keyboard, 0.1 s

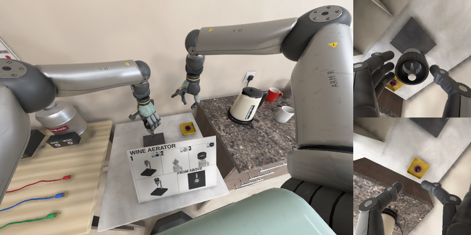R 67 407 507, -4 100 3, -73 -4 68, 33, tips 0 -26 144, 23 103 129, 0 25 146, -23 103 129. L -153 487 441, 0 100 0, -80 0 60, 67, tips 0 43 145, 23 -41 146, 0 -42 147, -23 -41 147. Base. Camera 734, 0 71 71, 100 0 0

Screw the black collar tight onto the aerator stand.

L> q12 x1
